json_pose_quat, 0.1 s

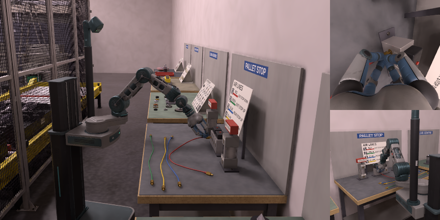R 753 115 70, 61 2 -79, 58 -69 43, 6, tips 0 -15 157, 7 0 156, 0 10 158, -9 0 158. Base. Camera 891 -1670 670, -21 95 -24, 97 22 1
{"arm": {"position": [0.753, 0.115, 0.070], "rotation": [0.116, 0.869, 0.377, 0.299], "gripper": 0.006, "thumb": [0.000, -0.015, 0.157], "index": [0.007, 0.000, 0.156], "middle": [0.000, 0.010, 0.158], "ring": [-0.009, 0.000, 0.158]}, "base": [0.000, 0.000, 0.000]}

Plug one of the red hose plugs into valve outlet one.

{"arm": {"position": [0.760, 0.117, 0.070], "rotation": [0.116, 0.868, 0.377, 0.301], "gripper": 0.000, "thumb": [0.000, 0.010, 0.140], "index": [-0.028, 0.000, 0.127], "middle": [0.000, -0.029, 0.126], "ring": [0.032, 0.000, 0.125]}}
